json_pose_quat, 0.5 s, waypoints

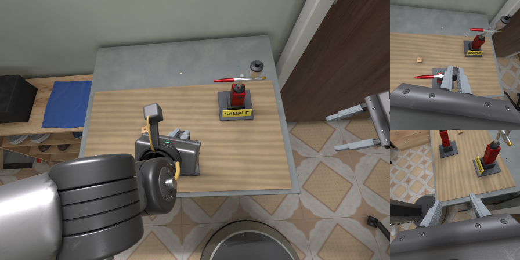R 500 -194 194, 10 66 -74, 99 -14 0, 66. L 547 177 250, 59 -23 -77, -37 -93 -1, 13. Camera 386 139 683, 36 1 -93, -17 -98 -8
{"right": {"position": [0.500, -0.194, 0.194], "rotation": [0.235, -0.705, -0.611, -0.272], "gripper": 0.066}, "left": {"position": [0.547, 0.177, 0.250], "rotation": [0.060, 0.924, -0.176, 0.333], "gripper": 0.013}}

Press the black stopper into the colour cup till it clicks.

{"right": {"position": [0.499, -0.194, 0.194]}, "left": {"rotation": [0.061, 0.924, -0.176, 0.334], "gripper": 0.040}}
